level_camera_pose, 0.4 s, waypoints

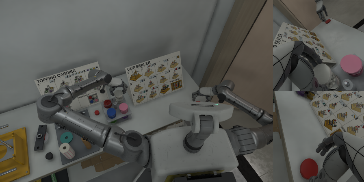R 446 1151 745, -1 100 1, -91 -1 41, 66, tips 12 10 134, 26 92 135, 7 92 135, -10 43 71. L -125 1033 734, 2 100 1, -94 2 -35, 55, tips 12 -11 134, 26 -81 136, 7 -82 135, -11 -44 68. Base. Camera 1203, -1 81 59, 100 1 0
R611788436499600501409499541066t500500500i500500500m500500500r500500500 L469758434502600501406502465055t500500500i500500500m500500500r500500500 B500500500

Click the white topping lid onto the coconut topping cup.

Ri500499500m500499500 L469766434502600501406502465040t500495500i500501500m500503499r500500501
